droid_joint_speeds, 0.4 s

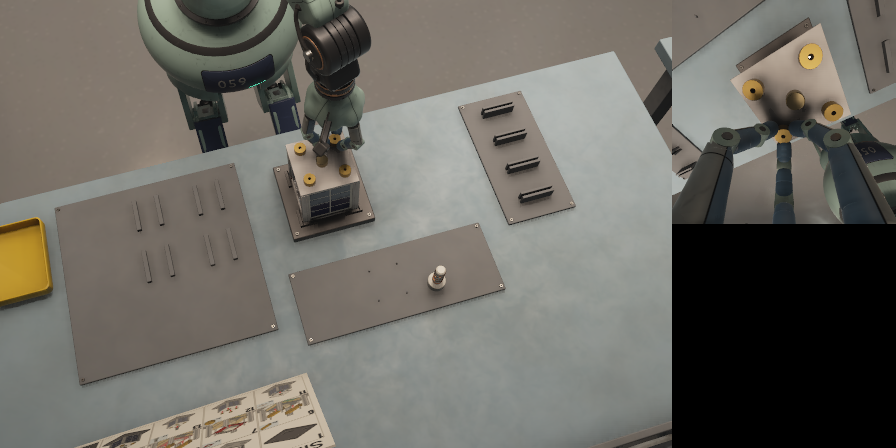R joints -18 8 123 -4 41 170, 351 112 133, 0 0 -100, -86 -51 0, 15, tips 0 -16 146, 13 7 147, -13 8 146. Torso joints 280. Base. Camera 934 -64 1136, -39 12 -91, 29 96 0

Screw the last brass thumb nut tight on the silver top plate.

[-0.01, -0.03, -0.01, -0.01, 0.03, -1.07, 0.85, 0.000, -0.010, 0.002, 0.011, 0.007, 0.001, -0.009, 0.009, 0.000, 0.000, 0.000, 0.000, 0.000]
